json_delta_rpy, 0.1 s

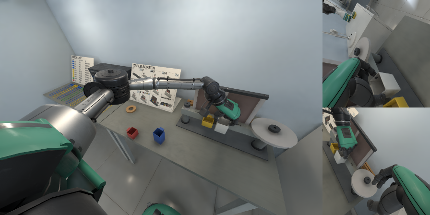R 494 -242 283, 14 9 -98, 82 55 17, 35, tips 15 22 125, 24 72 126, 6 72 125, -10 40 66, -21 39 59. L 562 1 143, 29 4 -96, -2 100 3, 25, tips 15 -20 124, 15 -74 126, 6 -45 64, -10 -43 56, -21 -42 51. Base. Head 32 34. Camera 137 47 548, 62 44 -65, 53 -85 -8

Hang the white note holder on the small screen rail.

{"left": {"position": {"x": -0.4, "y": -0.3, "z": -1.6}, "grip": 0.10}}
